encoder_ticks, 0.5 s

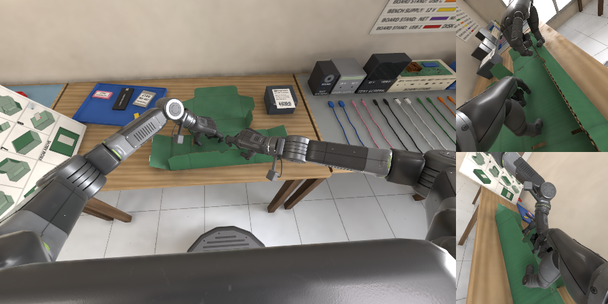R joints 51 50 -87 108 29 -10 29, 415 -52 838, 24 39 -89, 47 75 46, 24, tips 16 21 105, 16 75 108, 6 44 74, -10 40 66, -21 39 60. L joints 49 23 -60 74 79 -62 -52, 486 46 793, 2 -1 -100, -9 100 -1, 42, tips 15 -9 119, 14 -89 121, 6 -43 74, -10 -40 66, -21 -39 59. Torso joints 328. Base. Head -3 58. Camera 66 -3 1405, 52 -3 -85, -6 -100 0
2626,2617,1061,3282,2374,1939,2379,24,16,21,105,16,75,108,6,44,74,-10,40,66,-21,39,60,2605,2314,1367,2887,2947,1346,1457,42,15,-9,119,14,-89,121,6,-43,74,-10,-40,66,-21,-39,59,328,0,0,2048,2008,2704

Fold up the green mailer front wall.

2626,2761,1074,3438,2390,1924,2376,25,14,19,107,16,75,108,6,44,74,-10,40,66,-21,39,60,2598,2304,1356,2864,2941,1347,1446,42,12,-10,119,17,-89,122,6,-44,74,-10,-40,66,-21,-39,60,327,0,0,2048,2009,2704
